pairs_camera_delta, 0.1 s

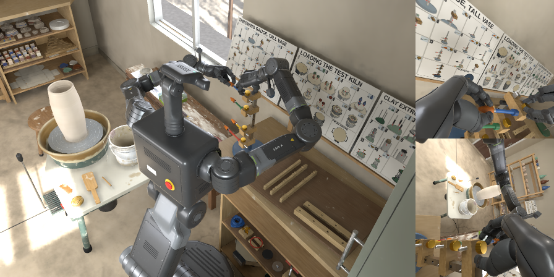R 178 -205 1602, 7 36 93, -99 -9 11, 28, tips 15 26 124, 24 70 125, 6 68 125, -10 43 56, -22 42 51. L 106 -261 1705, 52 76 -38, -84 37 -41, 8, tips 15 -35 125, 24 -56 126, 6 -59 125, -10 -43 56, -22 -41 51. Base. Camera 1315, 0 -74 -67

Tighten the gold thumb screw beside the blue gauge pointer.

R: position x=+0 y=-1 z=+1 rotation rx=-0.1 ry=-16.8 rz=-14.8 grip=-4 thumb thumb_x=+0 thumb_y=+3 thumb_z=+0 index index_x=-1 index_y=-4 index_z=+0 middle middle_x=+0 middle_y=-2 middle_z=+0 ring ring_x=+0 ring_y=-3 ring_z=+10 little little_x=+1 little_y=-3 little_z=+9 | L: position x=+0 y=+0 z=+0 grip=-8 thumb thumb_x=+2 thumb_y=-13 thumb_z=-4 index index_x=-2 index_y=+7 index_z=-3 middle middle_x=+0 middle_y=+4 middle_z=-2 ring ring_x=+0 ring_y=+0 ring_z=+0 little little_x=+0 little_y=+0 little_z=+1 | base forward=+0 left=+0 turn_left=+0.0
